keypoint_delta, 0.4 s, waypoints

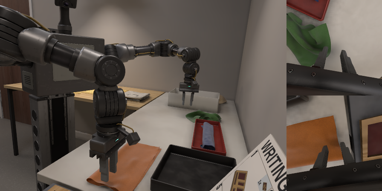R -81 337 482, 1 100 2, -38 2 -92, 33. L 279 280 1106, 0 100 0, -99 0 13, 34. Base. Camera 1161, 1 22 98, 100 -5 0

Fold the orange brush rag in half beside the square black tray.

R497534490503499506503501506 L500500500 B500500500
